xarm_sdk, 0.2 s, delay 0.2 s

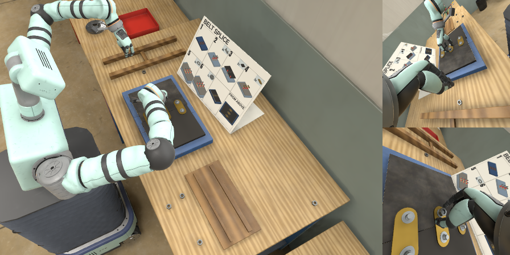R 517 15 912, -1 -2 -100, 72 70 -1, 19, tips 13 17 105, 13 61 106, 6 37 62. L 470 271 1004, -1 1 -100, -42 91 1, 0, tips 11 -40 102, 18 -37 104, 3 -41 105. Base. Camera 290 -717 1887, 25 50 -83, 90 -44 0
right.set_servo_cartesian([516.7, 14.5, 912.2, -179.2, 0.4, 134.2])
right.set_gripper_position(204)
right.move_thumb(12.9, 17.3, 104.6)
right.move_index(13.1, 61.5, 105.7)
right.move_middle(5.6, 36.9, 62.0)
left.set_servo_cartesian([470.5, 270.8, 1003.9, 179.4, -0.4, -155.1])
left.set_gripper_position(0)
left.move_thumb(10.6, -39.6, 102.4)
left.move_index(17.8, -37.0, 103.7)
left.move_middle(3.0, -41.1, 105.0)
base.move(0.0, 0.0, 0.0)

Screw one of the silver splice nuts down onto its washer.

right.set_servo_cartesian([518.2, 14.9, 912.1, -179.7, 0.1, 183.6])
right.set_gripper_position(203)
right.move_thumb(13.0, 17.1, 104.6)
right.move_middle(5.6, 36.9, 62.1)
left.set_servo_cartesian([470.4, 270.9, 1003.8, 179.4, -0.4, -155.1])
left.move_thumb(14.4, -47.0, 99.4)
left.move_index(17.0, -33.3, 101.9)
left.move_middle(3.6, -37.2, 103.0)
